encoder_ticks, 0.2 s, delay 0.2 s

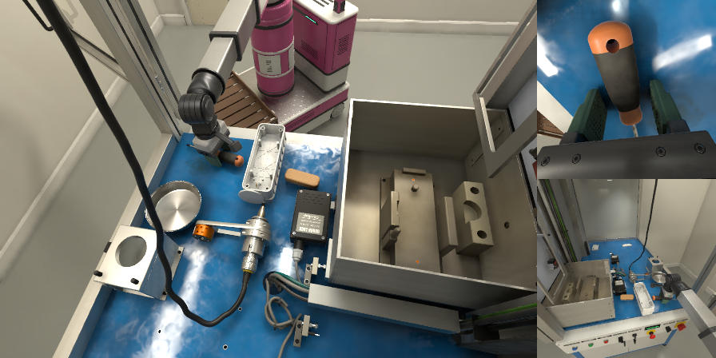R joints -47 95 225 153 6 -93 -73, 557 683 -3, -6 9 -99, 87 50 0, 53. Camera 669 1235 697, -22 -48 -85, -83 55 -9
1518,3130,225,153,2118,987,1219,53

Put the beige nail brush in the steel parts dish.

1491,3169,233,163,2103,945,1239,53
